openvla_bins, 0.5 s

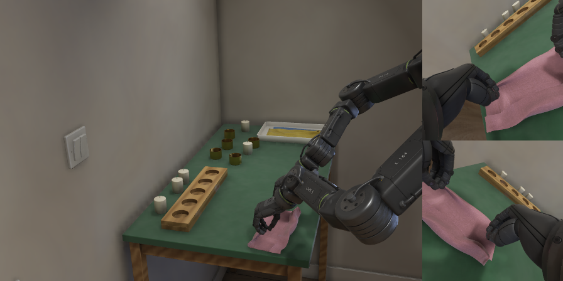R 228 200 1463, 0 97 24, -95 -8 31, 0, tips 13 35 102, 17 45 104, 3 47 104, -11 50 102, -24 51 92. L 161 248 1341, 7 89 46, 95 8 -31, 0, tips 14 -35 102, 18 -45 104, 3 -47 104, -10 -49 102, -24 -51 91. Base. Camera 749, -5 -94 -35

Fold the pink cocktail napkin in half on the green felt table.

129 128 127 127 128 129 19 127 117 133 128 135 131 128 132 130 128 128 128 128 128 128 128 128 129 130 128 128 20 127 140 133 128 121 131 128 124 130 128 128 128 128 128 128 128 128 128
